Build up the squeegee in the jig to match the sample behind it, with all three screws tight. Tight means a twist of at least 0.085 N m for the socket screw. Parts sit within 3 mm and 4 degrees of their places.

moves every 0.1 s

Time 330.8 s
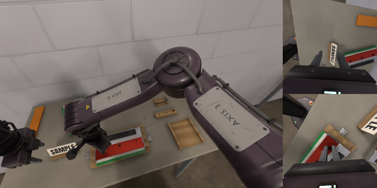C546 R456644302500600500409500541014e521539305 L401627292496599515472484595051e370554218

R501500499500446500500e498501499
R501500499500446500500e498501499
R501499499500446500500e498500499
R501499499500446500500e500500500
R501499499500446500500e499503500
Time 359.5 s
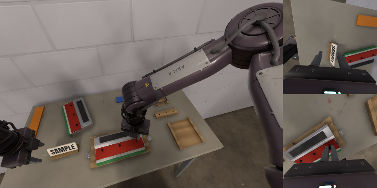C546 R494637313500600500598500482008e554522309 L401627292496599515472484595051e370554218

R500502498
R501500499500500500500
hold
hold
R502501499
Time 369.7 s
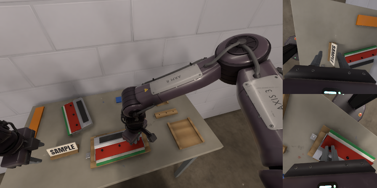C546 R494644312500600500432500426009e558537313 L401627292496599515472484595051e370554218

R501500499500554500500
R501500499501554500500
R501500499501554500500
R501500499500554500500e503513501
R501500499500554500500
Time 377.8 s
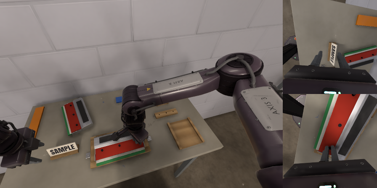C546 R494644313500600500440500580008e562547314 L401627292496599515472484595051e370554218

R501500499500554500500e498500500
R501500499500553500500e499504500
R501500499500554500500e498500500
R501500499500554500500
R501500499500554500500e498500500
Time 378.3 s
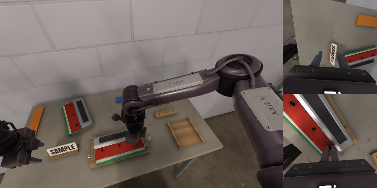C546 R494644312500600500538500593008e562548314 L401627292496599515472484595051e370554218

R501500499500554500500e497498500
R501500499500554500500
R501500499500550500515
R501500499500531500506
R501500499500511500500
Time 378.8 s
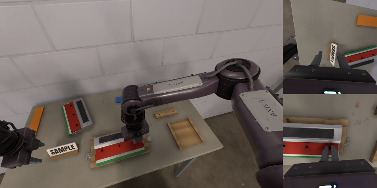C546 R494644312500600500592500538016e562551314 L401627292495599515472484595051e370554218

hold
hold
hold
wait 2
R501499499500477501500
R501499499500454501500e497487500
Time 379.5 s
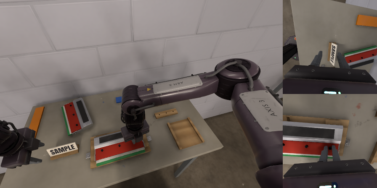C546 R494645312500600500591500542014e563550314 L401627292496599515472484595051e370554218

R501499499500447500500
R501499499500446500500
R501499499500446500500e492485499
R501499499501446500500
R501499499500446500500
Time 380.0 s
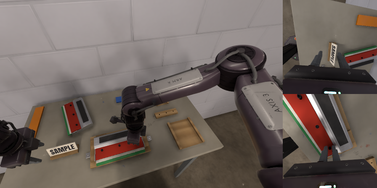C546 R494644312500600500501500600014e560541314 L401626292496599515472484595051e370554217

R501499499500446500500
R501500499500446500500e491485498
R501500499500446500500
R501499499500446501500
R501499499500446501500e491484496
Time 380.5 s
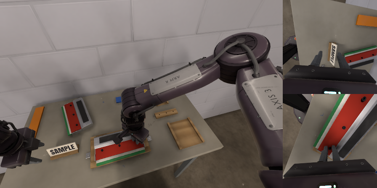C546 R494644312500600500421500561014e556534312 L401627292496599515472484595051e370554218

R501499499500446500500
R501499499500446500500
R501499499500446500500
R501499499500446500500e488484494
R501500500500446501500
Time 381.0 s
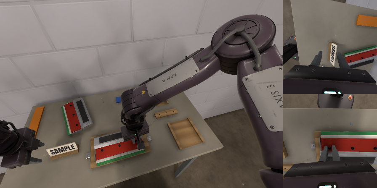C546 R494644312501600500411500454014e550525310 L401627292495599515472484595051e370554218

R501499499500446501500e494493497
R502499499500446500500e497497499
R502500499500447500500e498500500
R501500499500446500500e498501500
R501499499500446500500e497499499
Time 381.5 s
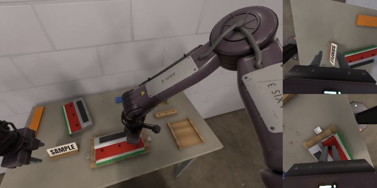C546 R494644312500600500494500400014e548523309 L401627292495599515472484595051e370554218

R501499499500446500500e499500500
R501499499500446500500e500502501
R501499499500446501500e501503501
R501500500500446501500e502503501
R501500499500446500500
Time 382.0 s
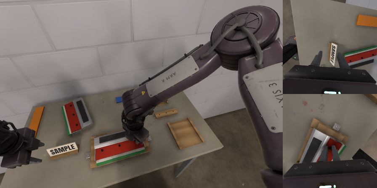C546 R494644312500600500583500444014e549523309 L401627292496599515472484595051e370554218

R501499499500450500500
R501499499500469500500
hold
R501499499500499500500
R501499499500500500486
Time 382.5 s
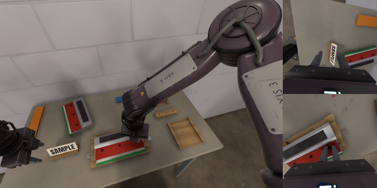C546 R494644312500600500599500488014e546520307 L401626292496599515472484595051e370554218

hold
hold
hold
hold
hold
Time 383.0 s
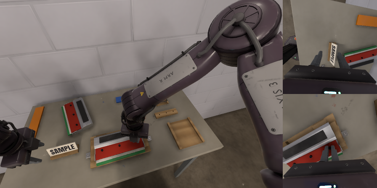C546 R494644312500600500599500488009e546520307 L401626292496599515472484595051e370554218

R501500499500504500500
R501500499500523500500
R501500499500543500500
R501500499500552500500
R501500499500554500500
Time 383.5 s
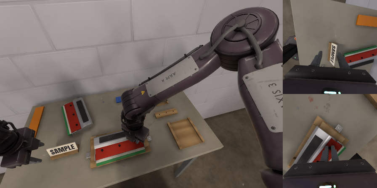C546 R494644312500600500585499447009e550524309 L401626292496599515472484595051e370554218

R501500499500554500500
R501500499500554500500
R501500499500554500500
R501500499500554500500
R501500499501554500500
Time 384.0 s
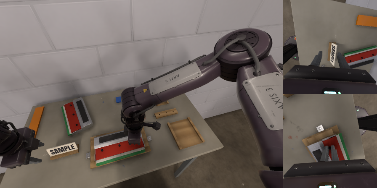C546 R494644312501600500488500401009e556534312 L401626292496599515472484595051e370554217

R502500499501554500500
R501500499500554501500e505513502
R501500499500554501500
R501500499500554500500
R501500499500554500500
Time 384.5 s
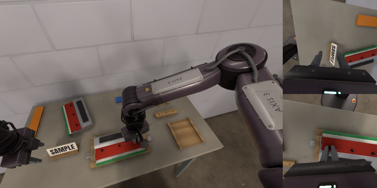C546 R494644313500600500408500460009e560542314 L401626292496599515472484595051e370554218

R501500499500554500500
R501500499500554500500
R501500499500554500500e500510500
R501500499500554500500e497498500
R501500499500554500500
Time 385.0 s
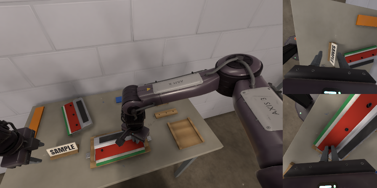C546 R494644313500600500419500558009e562547314 L401627292496599515472484595051e370554218

R501500499500554500500e498499500
R501500499500554500500
R501500499500554500500e498499500
R501500499500554500500e498499500
R500500499500553500500e498503500
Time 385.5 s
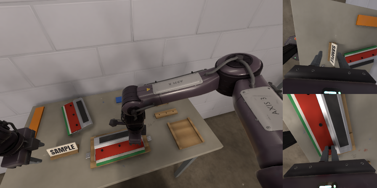C546 R494644313500600500508500600009e562547314 L401627292495599515472484595051e370554218

R501500499500554500500e498499500
R501500499500554501500
R501500499501554501500
R501500499500550500515e502511501
R501500499500531500506
